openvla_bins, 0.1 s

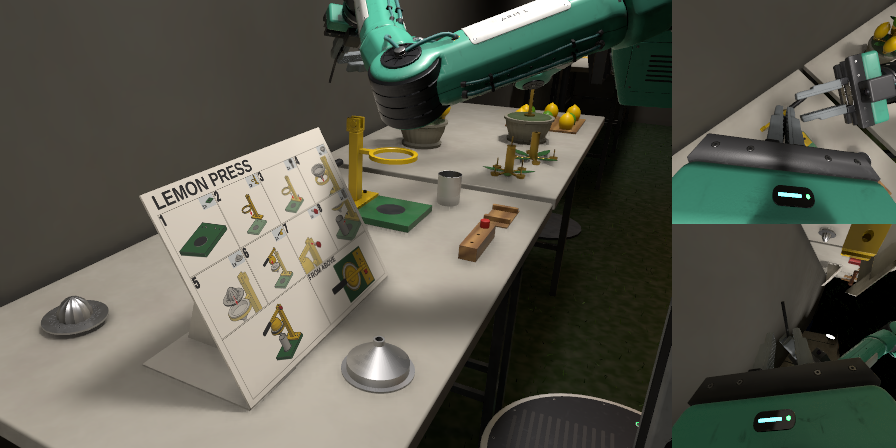R 26 -368 1304, -79 24 -56, 56 66 -50, 26. L 4 -379 1259, -31 35 89, 95 5 31, 5. Base. Camera 500, 0 -92 -39

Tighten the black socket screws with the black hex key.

141 124 140 128 128 128 61 127 145 125 123 125 119 0 128 128 128
